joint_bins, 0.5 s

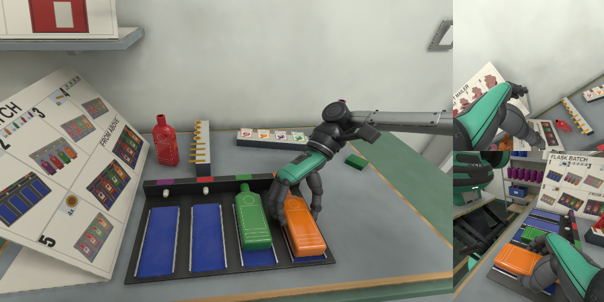R joints -63 130 53 88 151 -79 -65, 411 -190 53, -51 -2 -86, -5 100 1, 52, tips 15 14 124, 20 81 125, 4 81 126, -12 81 122, -28 79 109. L joints 140 25 -84 72 83 -90 47, 560 80 482, 22 0 -98, -98 0 -22, 96, tips 15 12 123, 21 -106 124, 4 -106 125, -13 -107 122, -28 -104 102. Torso joints 230. Base. Head -6 29. Camera 153 -9 425, 80 -9 -60, -10 -99 1

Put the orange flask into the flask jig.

126 129 129 126 129 127 125 99 127 129 127 128 128 128 128 128 128 128 128 128 129 128 128 128 128 128 128 128 128 128 255 128 128 128 128 128 128 128 128 128 128 128 128 128 128 128 128 128 128 128 128 128
